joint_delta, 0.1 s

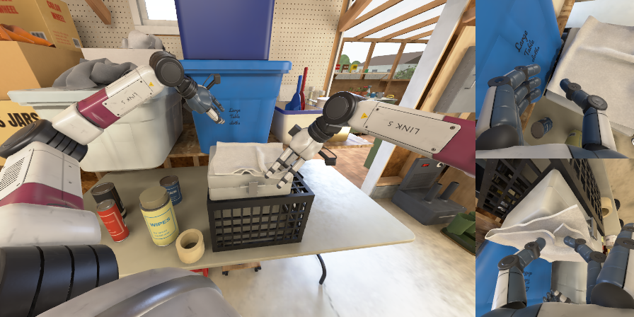R joints 107 -6 87 55 117 61 48, 585 226 1159, 10 58 -81, -97 -12 -21, 29, tips 0 -24 145, 23 101 130, 0 23 147, -23 103 129. L joints 134 83 79 104 87 73 -103, 555 482 1275, 74 -4 -67, -41 -82 -40, 31, tips 0 18 145, 23 -31 146, 0 -31 147, -23 -31 146. Torso joints 248. Head 38 28. Camera 125 56 1420, 69 55 -47, 62 -79 0

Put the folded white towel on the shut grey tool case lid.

R500500500500500500500490t500505500i500502499m500494500r500500500 L500500500500500500500501t500500500i500499500m500500500r500499500
